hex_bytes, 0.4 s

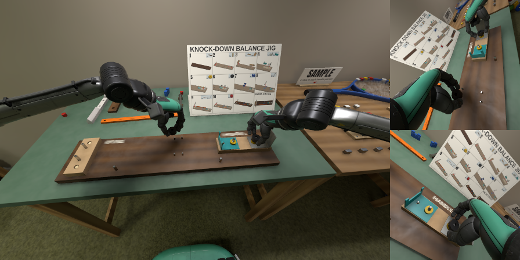R 216 365 324, 1 100 0, -13 0 99, 35, tips 15 22 124, 24 72 125, 6 72 126, -10 40 66, -22 40 59. L -70 329 322, 0 100 0, -71 -1 -71, 23, tips 16 -27 125, 24 -64 125, 7 -66 126, -10 -41 61, -21 -40 56. Base. Head -5 38. Camera 437, 1 72 70, 100 -1 0

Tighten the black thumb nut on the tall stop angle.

7FC7F88017F77F4272A2B80080080080080080080080080080080080080C7F3807800800800800800800EAA800800800800800800800800800800800800800800800800800800800800
